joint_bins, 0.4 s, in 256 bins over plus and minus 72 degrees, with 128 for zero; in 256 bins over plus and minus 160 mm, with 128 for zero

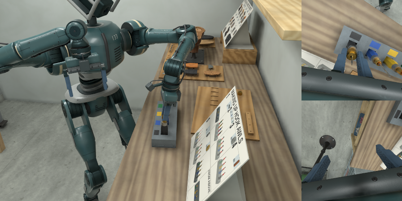R joints 115 50 -86 107 -74 103 -106, 428 -217 1115, 14 0 -99, 26 97 4, 110. L joints 102 19 -105 76 112 -79 113, 517 57 949, -7 -13 -99, -87 50 0, 24. Torso joints 357. Base. Camera 1298 -543 1565, -72 49 -48, 57 82 -2

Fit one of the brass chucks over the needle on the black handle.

128 128 128 128 128 128 128 255 130 125 124 128 127 129 130 30 129 128 128 128
